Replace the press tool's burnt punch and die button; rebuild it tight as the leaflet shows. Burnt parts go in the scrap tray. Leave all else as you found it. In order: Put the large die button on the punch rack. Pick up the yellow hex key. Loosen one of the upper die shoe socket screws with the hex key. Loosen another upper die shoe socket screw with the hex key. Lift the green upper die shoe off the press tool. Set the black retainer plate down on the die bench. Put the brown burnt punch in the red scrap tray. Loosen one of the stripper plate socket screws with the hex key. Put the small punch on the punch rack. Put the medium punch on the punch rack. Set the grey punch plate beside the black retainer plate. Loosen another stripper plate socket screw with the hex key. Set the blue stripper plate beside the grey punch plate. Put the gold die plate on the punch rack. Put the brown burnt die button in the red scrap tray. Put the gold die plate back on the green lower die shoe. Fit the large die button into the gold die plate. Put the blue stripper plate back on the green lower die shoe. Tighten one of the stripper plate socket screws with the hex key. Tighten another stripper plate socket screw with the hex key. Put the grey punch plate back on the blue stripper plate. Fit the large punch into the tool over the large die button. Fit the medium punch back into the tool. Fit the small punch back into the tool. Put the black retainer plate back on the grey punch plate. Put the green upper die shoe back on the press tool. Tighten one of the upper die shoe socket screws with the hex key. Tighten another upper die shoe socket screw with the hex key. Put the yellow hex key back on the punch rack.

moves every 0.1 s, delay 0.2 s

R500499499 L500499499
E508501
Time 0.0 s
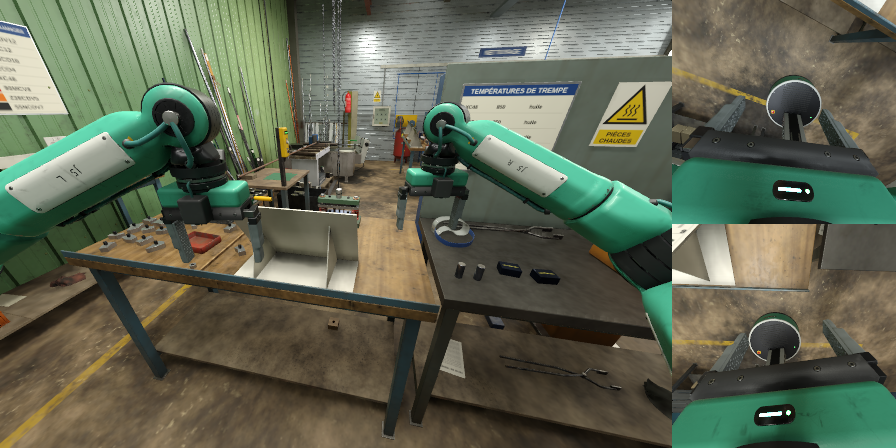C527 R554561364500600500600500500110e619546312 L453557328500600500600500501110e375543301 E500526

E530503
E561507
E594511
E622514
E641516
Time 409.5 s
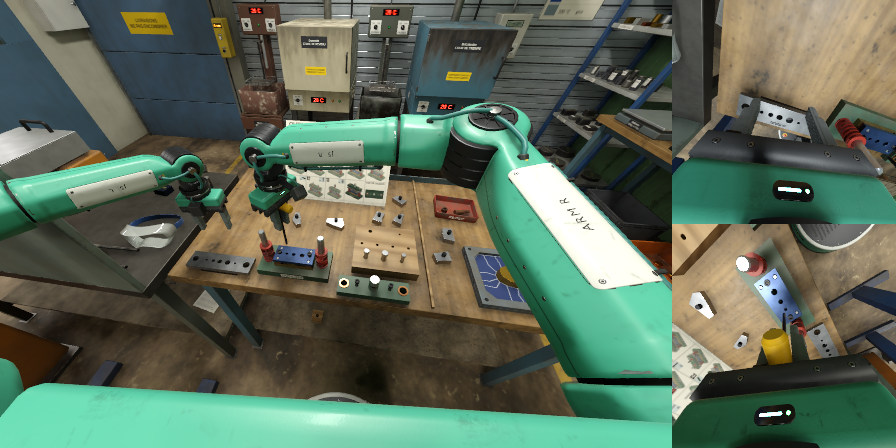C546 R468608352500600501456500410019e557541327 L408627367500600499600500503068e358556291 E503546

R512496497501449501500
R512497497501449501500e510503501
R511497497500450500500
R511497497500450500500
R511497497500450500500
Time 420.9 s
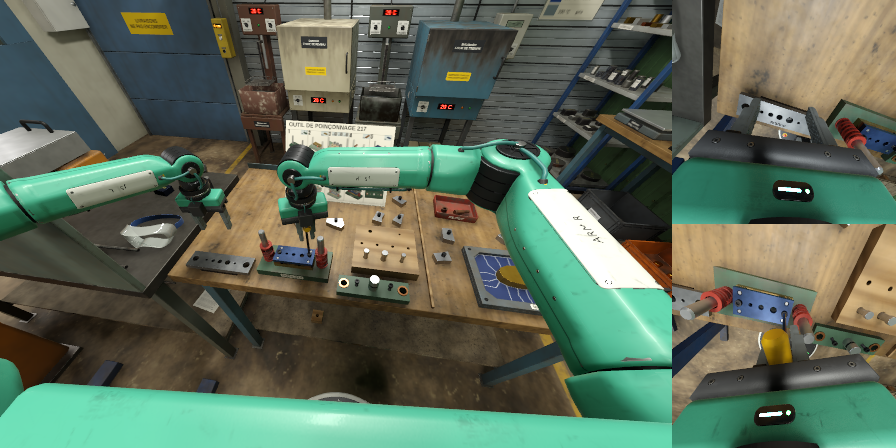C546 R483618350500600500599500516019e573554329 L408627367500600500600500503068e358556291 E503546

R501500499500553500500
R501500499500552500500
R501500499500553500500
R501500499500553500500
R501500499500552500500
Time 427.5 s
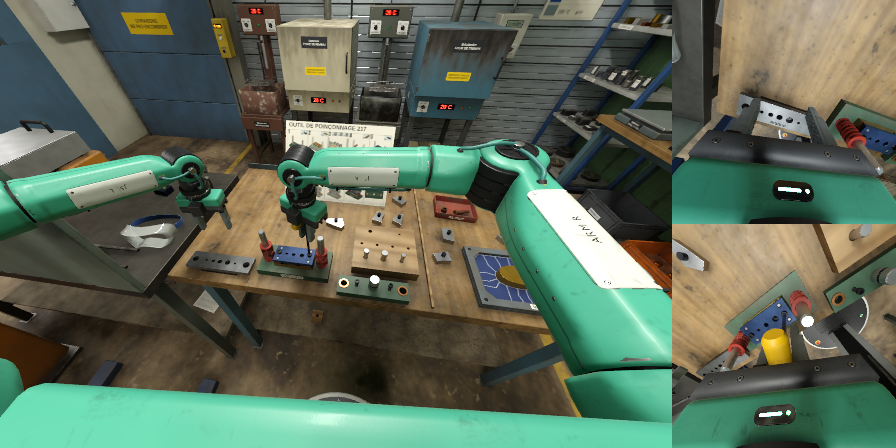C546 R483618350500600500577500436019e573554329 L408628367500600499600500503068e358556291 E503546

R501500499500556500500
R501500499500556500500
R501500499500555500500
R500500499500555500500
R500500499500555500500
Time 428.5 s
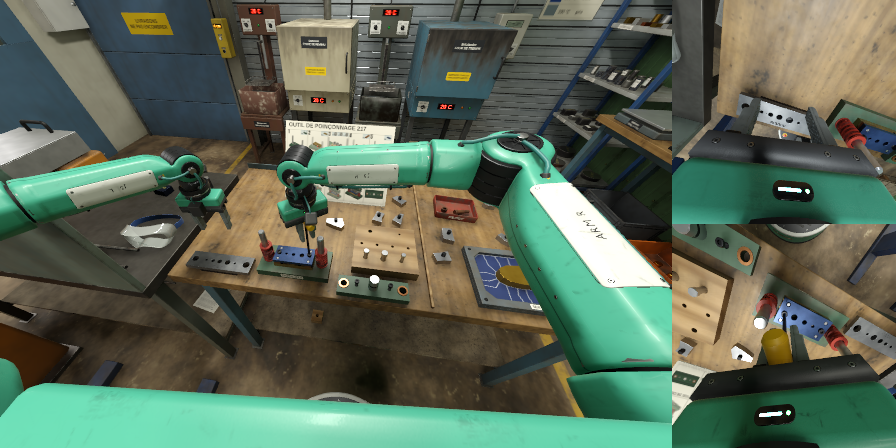C546 R483618350500600500408500461019e573551329 L408627367500600500600500503068e358556292 E503546

R501500500500556500500
R501500499500555500500
R501500499500555500500
R501500499500555500500
R501500499500555500500
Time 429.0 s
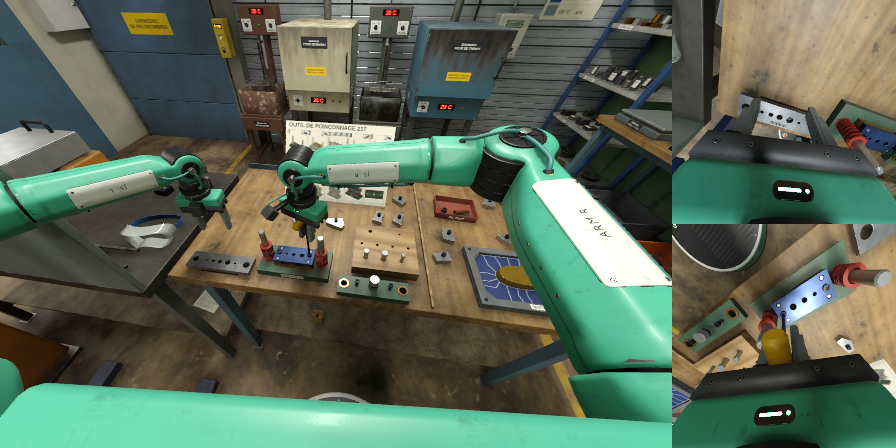C546 R483618350500600500419500559019e573548329 L408628367500600499600500503068e358556292 E503546

R501500499500552500500e495494500
R501500499499533500500
hold
R500500498500502500500
hold
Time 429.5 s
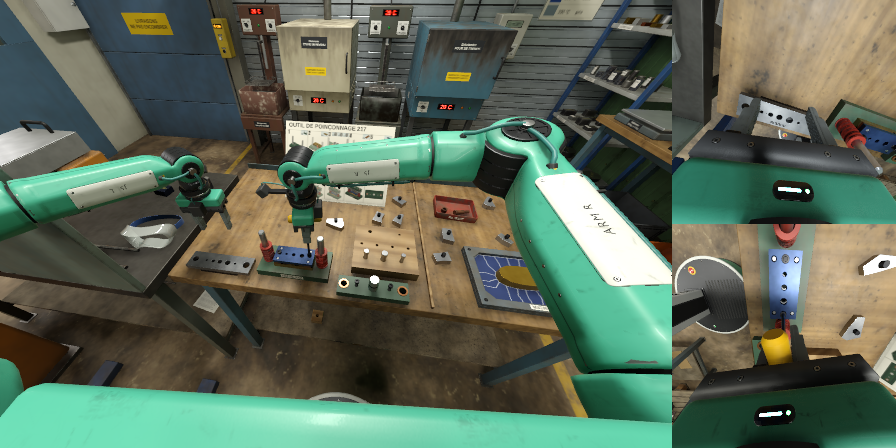C546 R483619350500600500495500600019e572546328 L408628367500600500600500503068e358556292 E503546

hold
R501495499500493501500
R501490499500485501500
R501490498500469500500
R501495498501454500500
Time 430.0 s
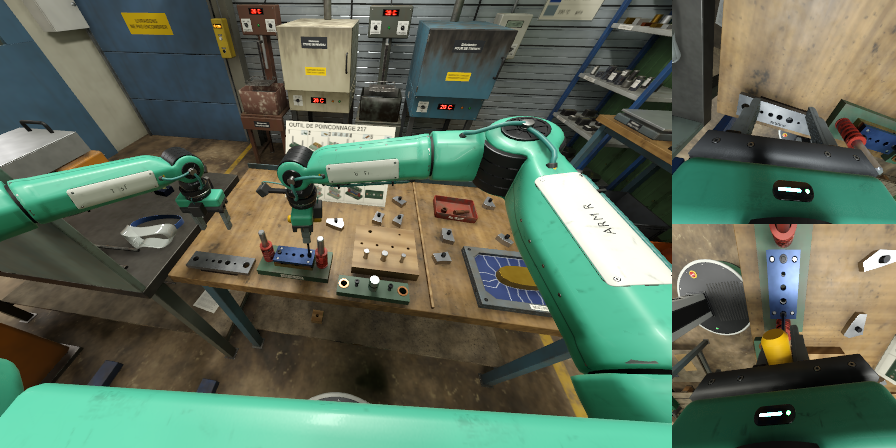C546 R483618350500600500494500600019e572545328 L408628367500600499600500503068e358556291 E503546

R501499498501447501500
R501499499501446501500
R501499499501446500500
R501499499501446500500
R501499498501445500500
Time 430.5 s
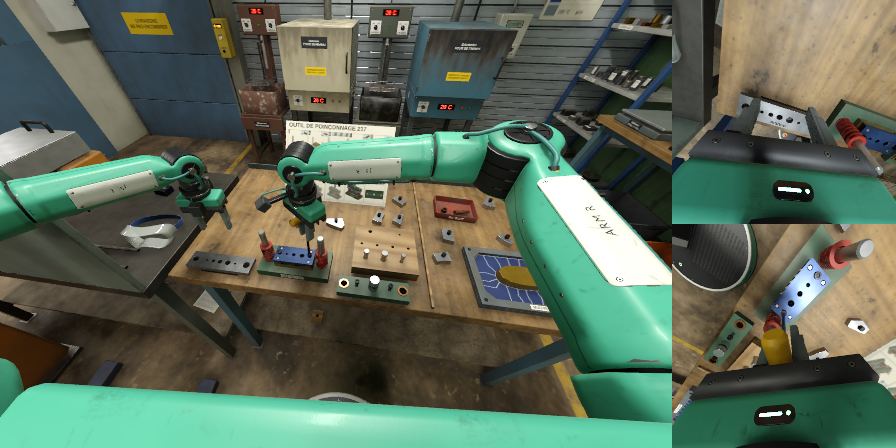C546 R483616350499600500424499565019e573547328 L408628367500600500600500503068e358556291 E503546

R501499498501446500500
R501499499500446500500
R501499499500446501500
R501499499500445501500
R501499499501445501500
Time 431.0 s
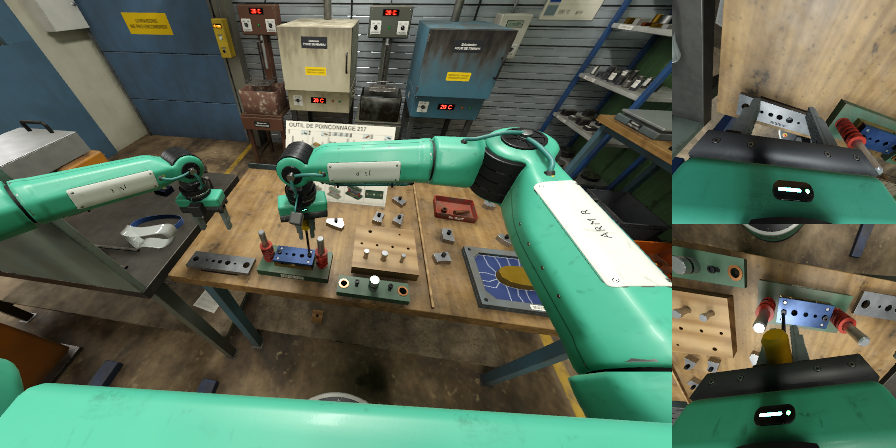C546 R483616350500600500404500472019e573550329 L408628367500600500600500503068e358556291 E503546

R501499499501446501500
R501499498501446500500
R501499498501446500500e499502500
R501499499501445500500
R501499499500445500500
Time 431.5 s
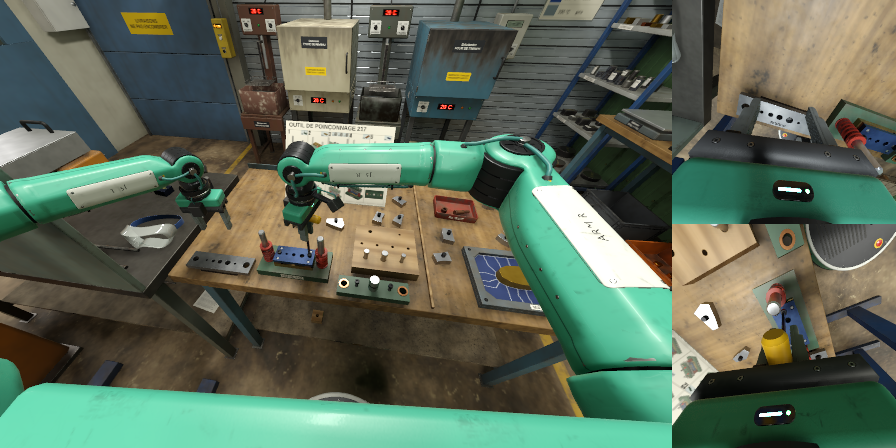C546 R483616350500600500473500404019e574552329 L408628367500600499600500503068e358556291 E503546

R501499499500446500500
R501500499500446501500
R501499499501445501500
R501499499501446501500
R501499499501446500500
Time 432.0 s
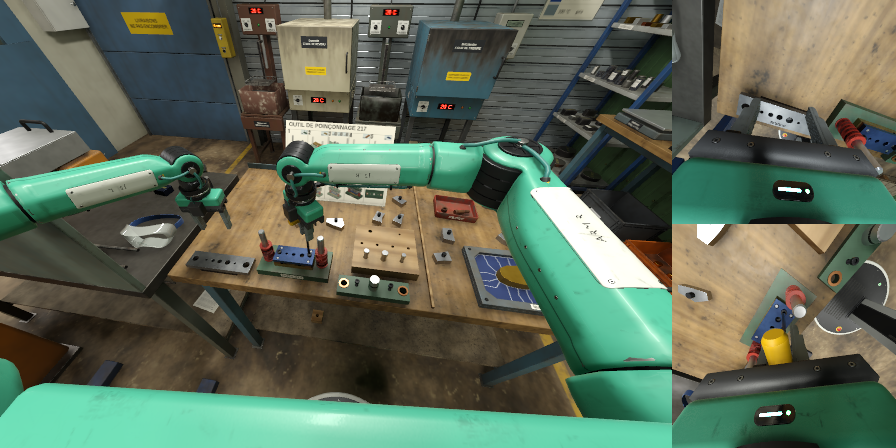C546 R483616350500600500567500426019e574553329 L408627367500600500600500503068e358556291 E503546

R501499499501445500500e498499500
R501499498500446500500
R501499499500446500500
R501499499501449500500
R501499499501468500500
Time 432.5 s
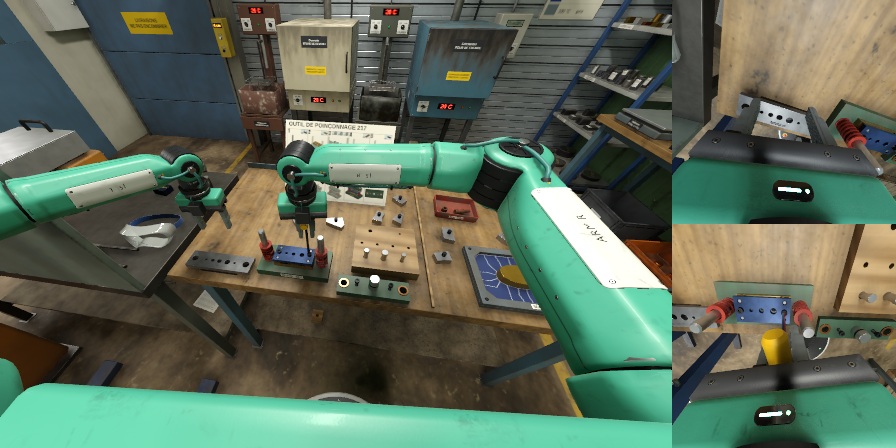C546 R483616350500600500599500517019e574553329 L408627367500600499600500503068e358556291 E503546

R501499498500488500500
hold
R501499499
hold
R502503499
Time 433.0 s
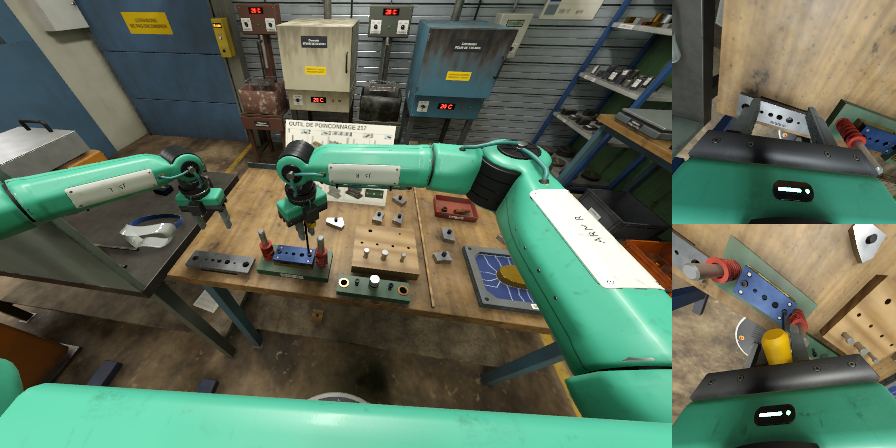C546 R483616350500600500579500561019e574554329 L408627367500600500600500503068e358556291 E503546

R502507499
R502506499
R501502499
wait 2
R501500499500522500500
R501500499500545500500
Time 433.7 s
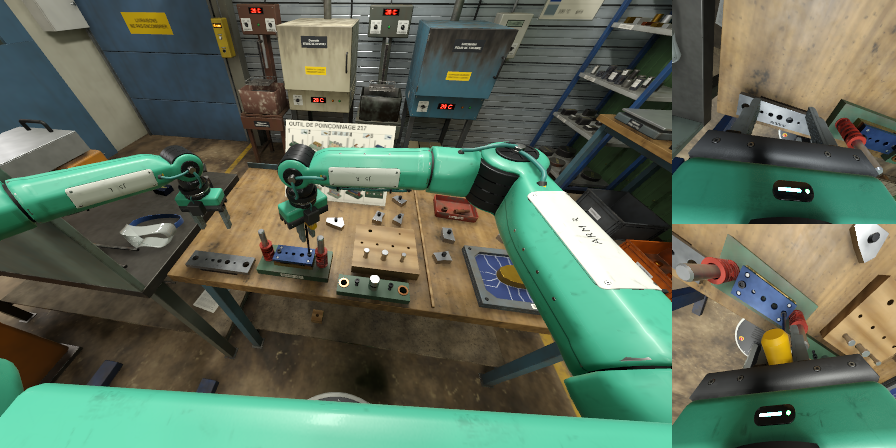C546 R483618350500600500579500561019e574555329 L408627367500600500600500503068e358556291 E503546

R501500499500555500500
R500500500500556500500
R500500500500556500500
R500500500500555500500
R501500500500555500500
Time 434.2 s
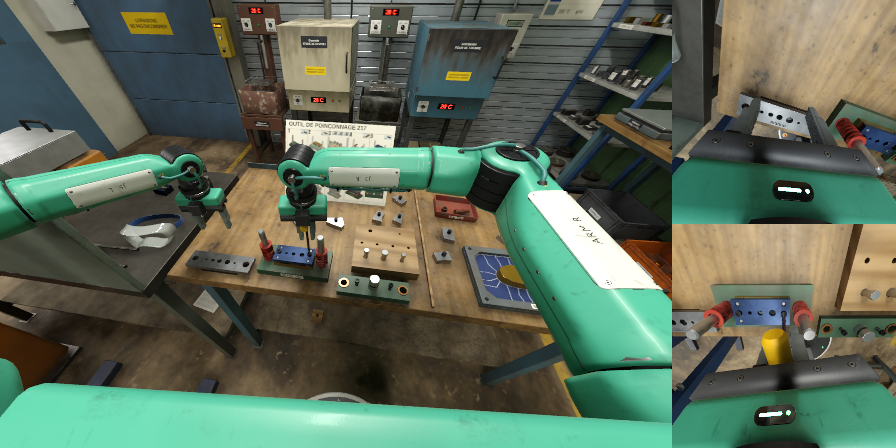C546 R483618350500600500600500492019e573555329 L408627367500600500600500503068e358556291 E503546

R501500500500556500500
R501500499501556500500
R501500499501555500500
R501500499500555500500
R501500499499556500500e499497500
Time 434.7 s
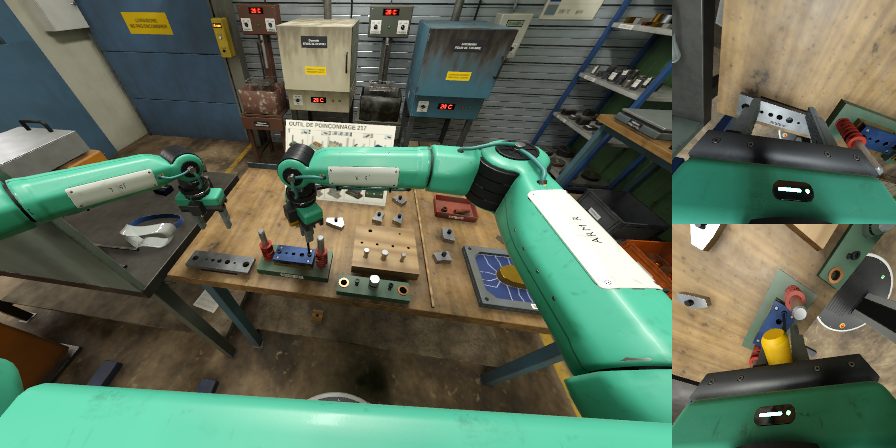C546 R483618350500600500545500411019e573554329 L408627367500600499600500503068e358556291 E503546

R501500499500555500500
R500500499500555500500
R500500499500556500500
R500500499500556500500
R500500499500555500500
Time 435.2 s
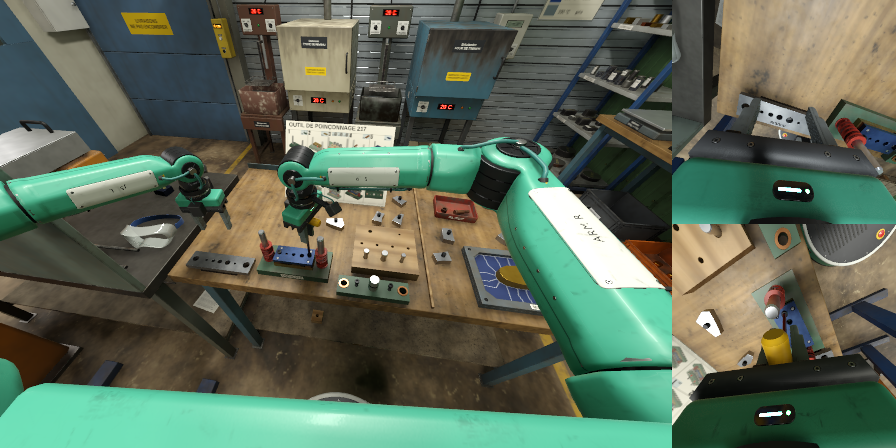C546 R483619350500600500447500415019e573553329 L408628367500600499600500503068e358556292 E503546

R500500499500555501500
R500500500500556501500
R501500500500556500500
R501500500500555500500
R501500499500555500500
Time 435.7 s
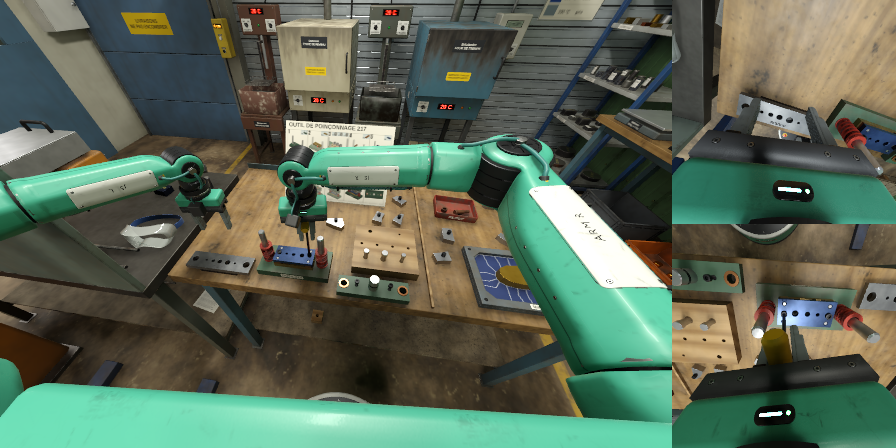C546 R483619350500600500400500501019e573552329 L408628367500600500600500503068e358556292 E503546

R501500499500556500500
R501500499500556499500e496495500
R501500499500555499500
R501500499500552500500
R501500499500533500500
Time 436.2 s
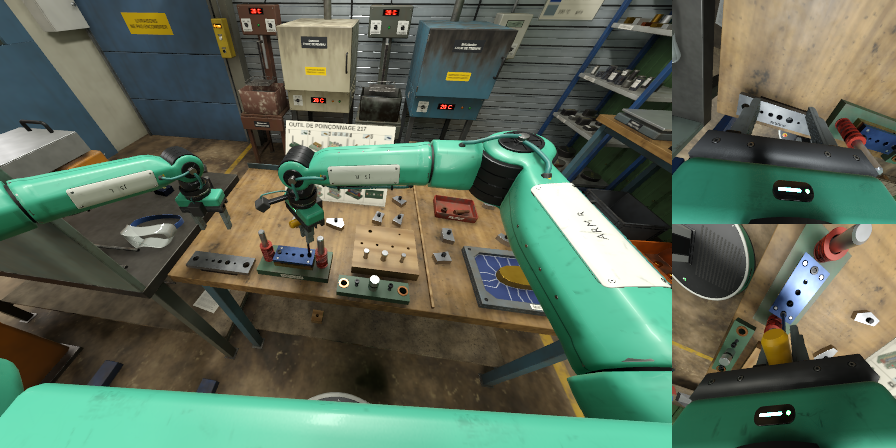C546 R483619350500600500449500586019e573550329 L408628367500600500600500503068e358556291 E503546

hold
R501500499500502500500
hold
hold
R501495499500494501500
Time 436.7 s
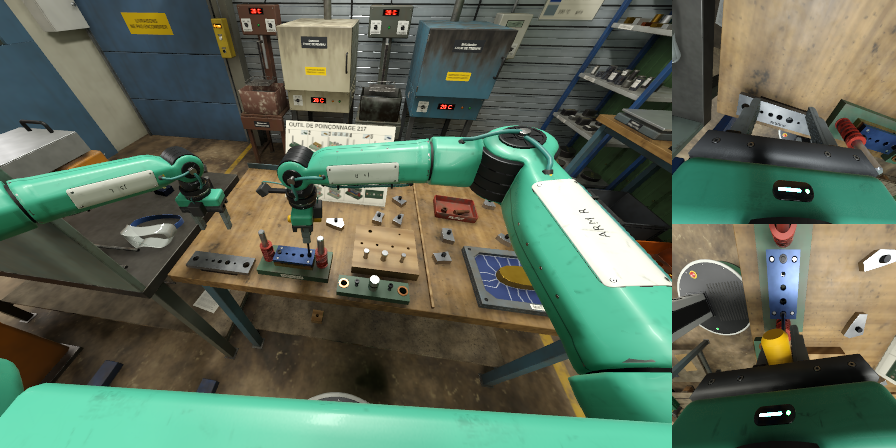C546 R483619350500600500497500600019e572549329 L408628367500600499600500503068e358556291 E503546

R501490499500485501500
R501490498500469500500
R501495498501454500500
R500498499501447501500
R501499499501446501500
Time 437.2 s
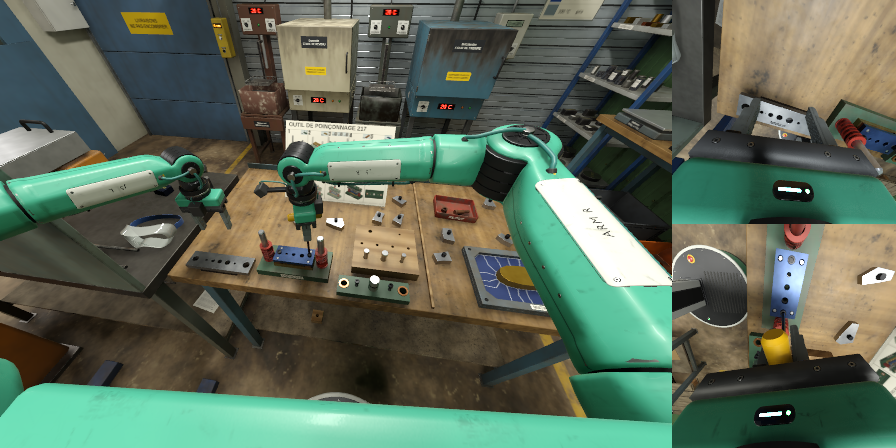C546 R483616350500600500474500597019e573548328 L408628367500600499600500503068e358556291 E503546

R502500499501446500500
R502499498501446500500
R501499498501446500500
R501499499501446501500
R501499499500446501500
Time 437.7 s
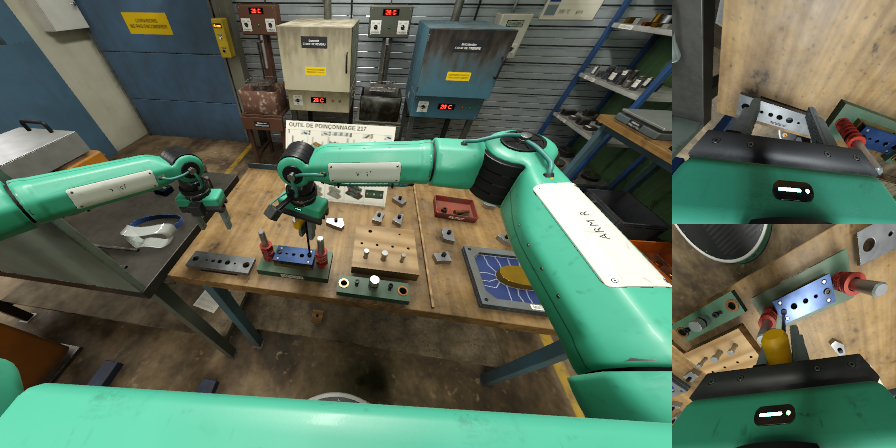C546 R483616350500600500405500531019e574551329 L408628367500600499600500503068e358556291 E503546

R501499499500446500500
R501499499501445500500
R501499498501445501500e499500500
R501499498501445501500
R501499499501446500500
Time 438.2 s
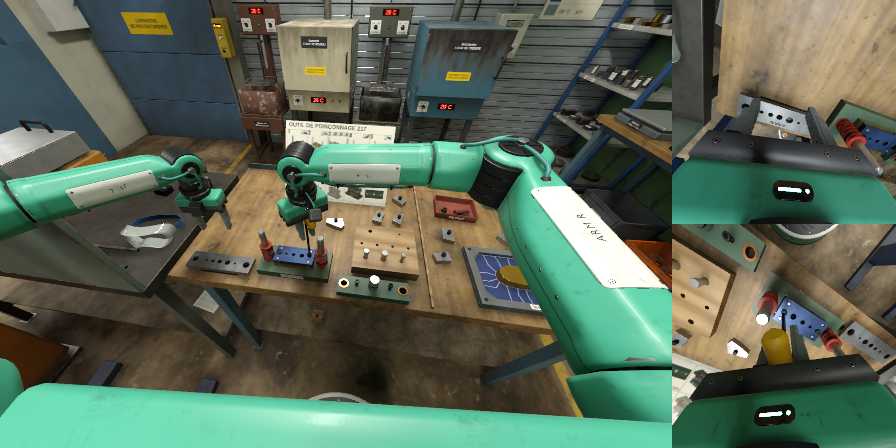C546 R483616350500600500423500436019e574553329 L408628367500600499600500503068e358556291 E503546

R501499499500446500500
R501499499500446500500
R501499499501445501500
R501499499501445501500
R501499499500445500500
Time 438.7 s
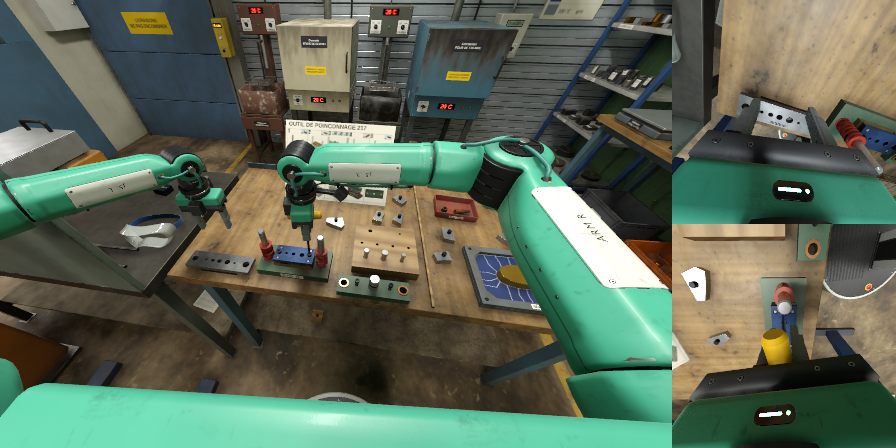C546 R483616350500600500513500401019e574553329 L408627367500600500600500503068e358556291 E503546

R501499499500446500500
R501499498501446500500
R501499498501446501500
R501499499501445500500
R501499499501445500500e499499500
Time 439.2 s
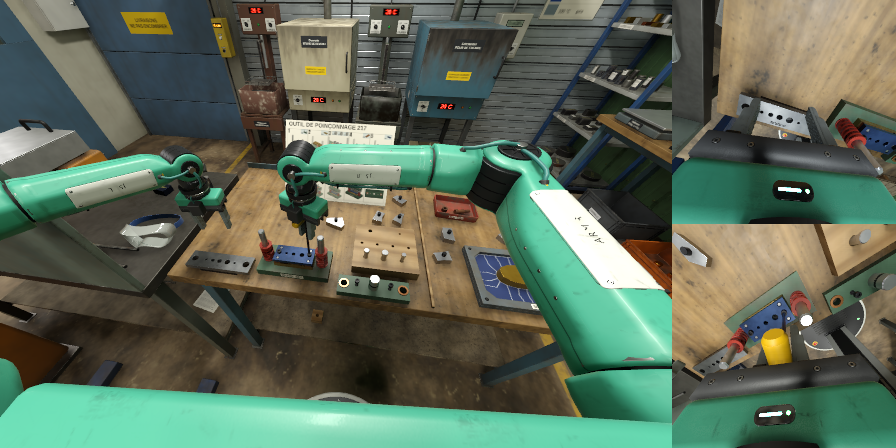C546 R483616350500600500591500458019e574555329 L408627367500600499600500503068e358556291 E503546

R501499499500446500500
R501499499500449500500
R501500499500468500500
R501499499501488500500
hold
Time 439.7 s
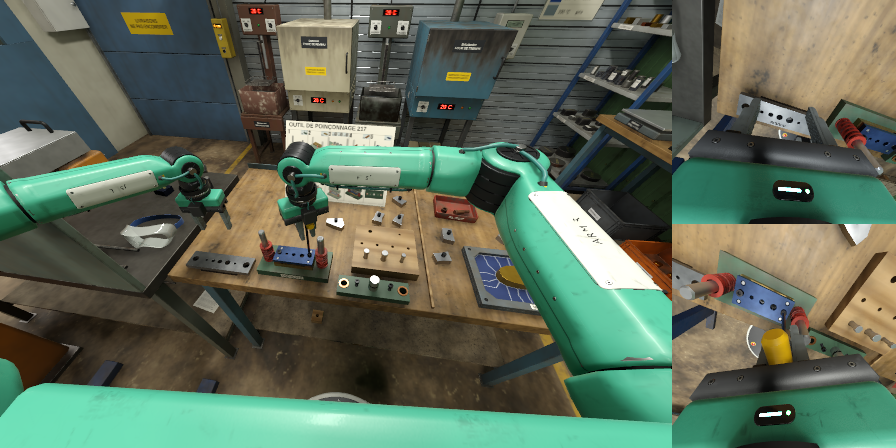C546 R483617350500600500585500552019e574556329 L408628367500600499600500503068e358556291 E503546

hold
R501503498
R501507498
R501506499
hold
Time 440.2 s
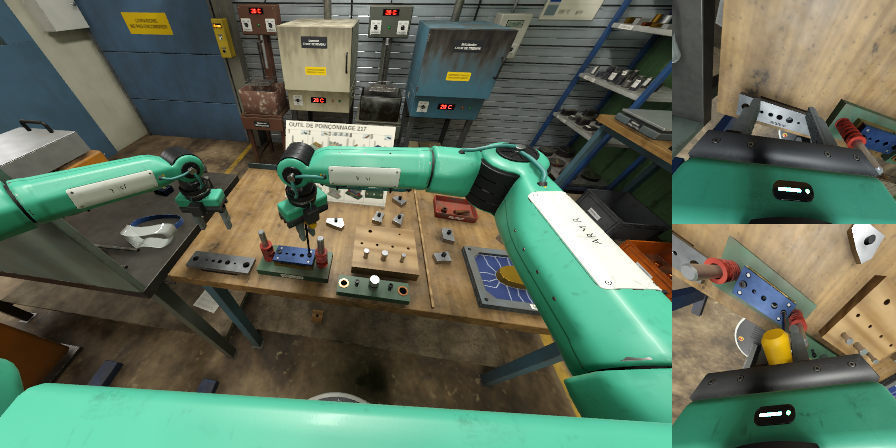C546 R483617350500600501579500561019e574556329 L408628367500600500600500503068e358556291 E503546

R501500499
hold
R501500499500503501500
R501500499499522501500
R501500499499543500500
